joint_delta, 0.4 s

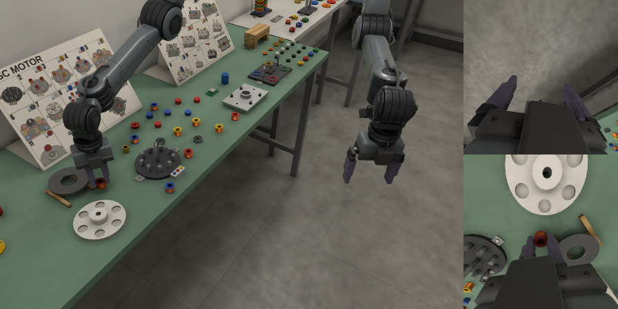R joints 26 19 25 43 -17 -74 -41, 497 -529 44, 0 0 -100, 45 -89 0, 27. L joints 25 -4 -8 69 1 -94 8, 570 169 145, 0 0 -100, 0 -100 0, 94. Torso joints 611. Base. Camera 1244 -185 788, -76 2 -65, 0 100 3

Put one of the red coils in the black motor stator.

R398424565744446372534495 B500500500
